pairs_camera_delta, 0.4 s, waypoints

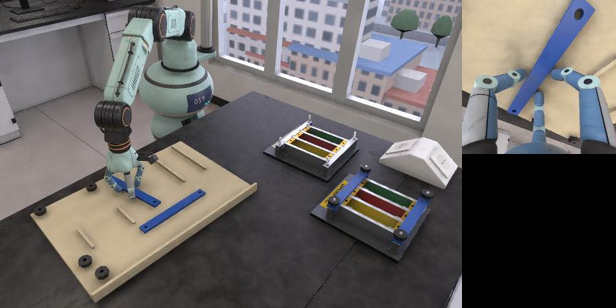R -308 104 1077, 0 81 58, -57 48 -67, 45, tips 0 -31 146, 26 15 146, -26 16 146. Base. Camera 733, 0 -82 -58

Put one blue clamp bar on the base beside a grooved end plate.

position x=+0 y=+0 z=+0 rotation rx=+0.0 ry=+0.7 rz=-0.1 grip=-13 thumb thumb_x=+0 thumb_y=+7 thumb_z=+0 index index_x=-5 index_y=-3 index_z=+0 middle middle_x=+7 middle_y=-4 middle_z=+0 | base forward=+0 left=+0 turn_left=+0.0
